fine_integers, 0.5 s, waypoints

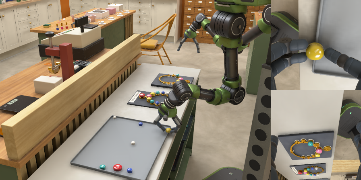R 700 -231 992, -14 22 -97, -84 -54 0, 126, tips 0 -75 146, 12 74 147, -12 74 147. L 160 489 833, -6 -4 -100, 84 54 -7, 24, tips 0 21 129, 12 -20 131, -12 -20 130. Base. Camera -712 1380 1608, 72 -57 -41, -62 -79 0
69978,-23056,99181,-26330,14339,3490,12610,0,-7485,14559,1152,7363,14674,-1151,7364,14674,16038,48863,83292,-14811,-27284,957,2418,0,2127,12931,1152,-1994,13052,-1151,-2010,13005,0,0,0

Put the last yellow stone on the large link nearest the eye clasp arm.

69999,-23163,99142,-26324,14335,3496,12610,0,-7483,14560,1151,7361,14675,-1152,7361,14675,16003,48904,82970,-14831,-27318,791,2433,0,2131,12925,1151,-1972,13015,-1151,-1966,12981,-27,31,-1
